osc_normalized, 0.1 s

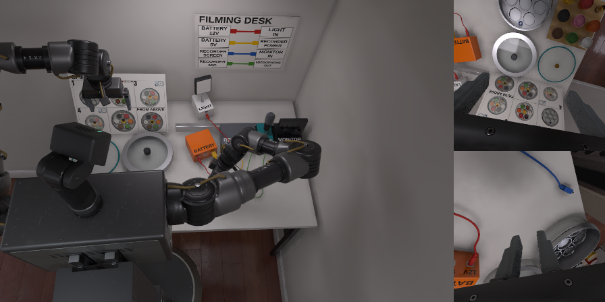R 315 -325 135, -13 43 -89, -89 35 30, 23. L 456 10 474, 0 0 -100, 0 100 0, 110. Base. Camera -247 -240 1381, 49 -12 -87, -11 -99 8

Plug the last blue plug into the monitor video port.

[-0.101, 0.077, -0.034, 0.004, 0.038, 0.175, 0.59, 0.000, 0.000, 0.000, 0.000, 0.000, 0.000, -1.00, 0.000, 0.000, 0.000]
